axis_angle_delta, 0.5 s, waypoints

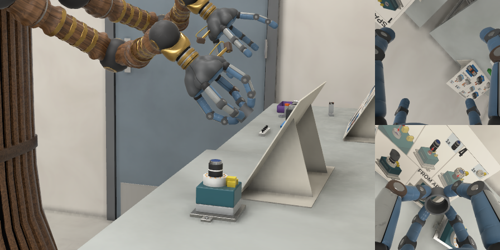R 776 -196 1066, 74 5 -67, -2 -100 -9, 42, tips 0 -30 178, 30 0 177, 0 31 178, -32 0 178. L 708 302 1189, 77 7 -64, -64 -3 -77, 195, tips 0 110 179, 110 0 179, 0 -110 179, -110 0 179. Camera 1080 -1786 1341, -27 94 -19, 96 28 2

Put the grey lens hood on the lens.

right position: -0.8 -13.8 1.6; rotation: -0.15 0.99 -0.06 30.9; gripper: 2.7; thumb: 0.0 0.8 -0.4; index: -1.1 0.0 -0.4; middle: 0.0 -1.2 -0.5; ring: 1.3 0.0 -0.5
left position: 0.0 0.0 0.0; thumb: 0.0 0.0 0.0; index: 0.0 0.0 0.0; middle: 0.0 0.0 0.0; ring: 0.0 0.0 0.0
